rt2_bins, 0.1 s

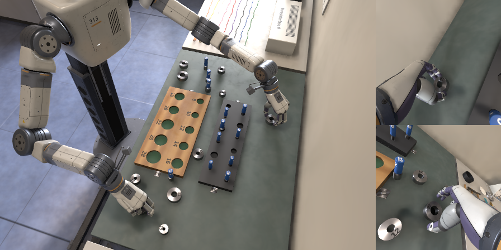R 575 -366 36, 0 0 -100, 99 11 0, 78, tips 15 1 125, 24 93 126, 6 93 125, -10 40 66, -22 39 60. L 766 258 19, 0 0 -100, -97 23 0, 38, tips 15 -19 124, 24 -72 125, 6 -72 125, -10 -40 63, -21 -39 58. Camera 921 -539 1009, -35 46 -82, 80 61 0

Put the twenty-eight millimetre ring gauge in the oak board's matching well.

0 128 128 125 128 128 128 74 128 125 127 128 128 127 128 127 128 127 128 130 128 128 129 128 128 128 128 128 128 194 128 128 128 128 128 128 128 129 127 128 128 127 128 128 128
